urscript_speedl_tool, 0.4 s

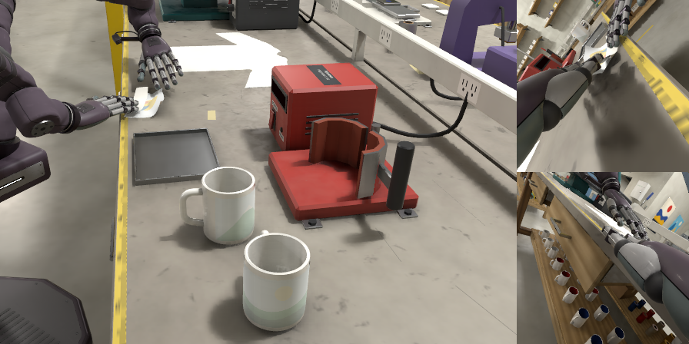R -364 548 1076, 10 90 43, 43 -43 80, 32, tips 61 118 83, 27 159 110, 4 170 117, -18 162 111, -41 136 96. L -253 512 1316, 26 94 -22, -25 28 93, 32, tips 61 -118 82, 27 -159 110, 4 -171 116, -18 -161 111, -41 -136 96. Camera 1366, 1 50 87, 100 -3 0

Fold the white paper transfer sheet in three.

speedl(in_tool([0.000, 0.000, 0.000, 0.00, 0.00, 0.00]), a=5) # right
rq_move(183) # right
set_thumb([0.000, 0.000, 0.000]) # right
set_index([0.000, 0.000, 0.000]) # right
set_middle([0.000, 0.000, 0.000]) # right
set_ring([0.000, -0.002, 0.002]) # right
set_little([0.000, 0.000, 0.000]) # right
speedl(in_tool([-0.001, 0.002, 0.008, 0.00, 0.00, 0.01]), a=5) # left
rq_move(184) # left
set_thumb([0.000, 0.000, 0.000]) # left
set_index([0.000, 0.000, 0.000]) # left
set_middle([0.000, 0.000, 0.000]) # left
set_ring([0.000, 0.000, 0.000]) # left
set_little([0.000, 0.000, 0.000]) # left
